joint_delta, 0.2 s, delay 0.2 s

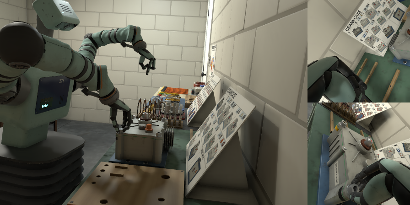R joints 114 64 -93 133 87 -50 62, 398 -34 978, 0 1 -100, 55 83 0, 9, tips 10 30 104, 19 52 105, 3 50 104. L joints 74 135 -41 128 142 -70 33, 362 359 1142, 0 0 -100, -98 20 0, 0, tips 18 -37 67, 14 -40 105, 5 -37 62. Torso joints 200. Camera 741 -872 1241, -26 95 -18, 96 28 6

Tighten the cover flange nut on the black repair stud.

R521479493522452422700491t507517494i498488496m500497499 L501501499500500500499500t500500500i500499500m500500500
